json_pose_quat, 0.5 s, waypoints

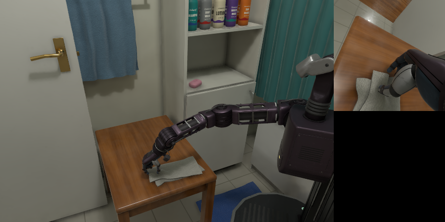R 613 130 543, -12 -6 -99, 94 32 -14, 21, tips 13 15 105, 13 62 106, 5 36 62, -9 34 55, -18 33 50. Camera 239 829 1299, 34 -80 -49, -92 -38 -2
{"arm": {"position": [0.613, 0.130, 0.543], "rotation": [0.033, -0.582, -0.810, 0.060], "gripper": 0.021, "thumb": [0.013, 0.015, 0.105], "index": [0.013, 0.062, 0.106], "middle": [0.005, 0.036, 0.062], "ring": [-0.009, 0.034, 0.055], "little": [-0.018, 0.033, 0.050]}}

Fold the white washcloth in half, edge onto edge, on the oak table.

{"arm": {"position": [0.616, 0.136, 0.541], "rotation": [0.049, -0.498, -0.862, 0.082], "gripper": 0.019, "thumb": [0.013, 0.017, 0.105], "ring": [-0.008, 0.034, 0.056]}}
